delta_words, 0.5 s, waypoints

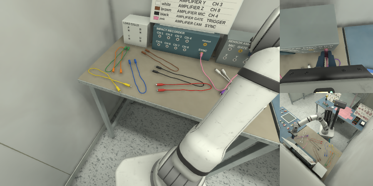R 560 369 574, 20 85 49, 93 0 -37, 11. Base. Head -10 49. Camera 475, 0 76 65, 100 0 0

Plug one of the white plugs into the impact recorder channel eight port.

R left 2 up 4 near 6 tipaway 0 open 11 B500500500
